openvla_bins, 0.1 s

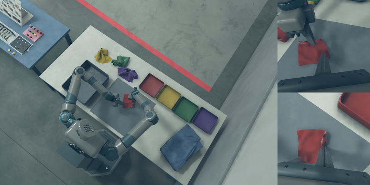R -55 100 2262, -10 33 94, 98 21 3, 3. L -159 125 2221, 52 36 77, -13 93 -35, 0. Base. Camera 2976, 5 -34 -94

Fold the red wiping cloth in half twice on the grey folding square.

127 127 126 128 125 129 6 128 130 132 128 128 128 0 128 128 128
